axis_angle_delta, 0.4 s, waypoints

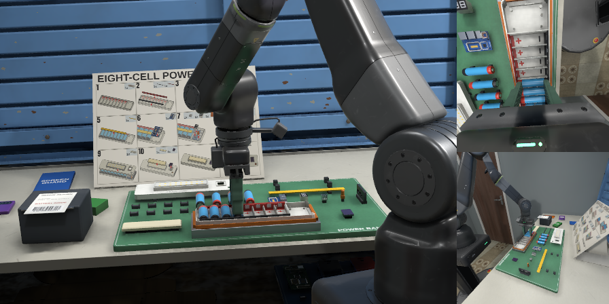R 496 137 62, 0 0 -100, -97 23 0, 44. Camera -613 470 476, 93 -27 -26, -29 -96 -4

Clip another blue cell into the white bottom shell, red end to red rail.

position: 4.1 1.2 1.7; rotation: -0.78 0.61 -0.12 0.1; gripper: 7.3
